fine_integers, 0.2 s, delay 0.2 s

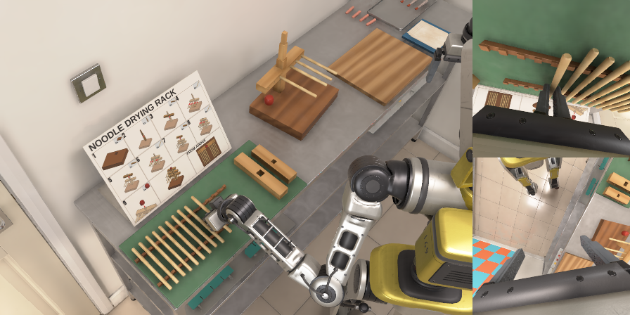R 340 29 445, 0 0 -100, 0 100 0, 110. L 78 609 48, 33 47 -82, -82 57 0, 9. Base. Camera -570 426 1253, 58 10 -81, 17 -99 0
34003,2879,44487,-1,31414,5,11000,7823,60891,4766,-11979,22837,3732,886,0,0,0

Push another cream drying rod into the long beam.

34009,2876,44485,-1,31414,7,11000,15642,56828,7317,-12904,22756,2195,0,-2,0,1
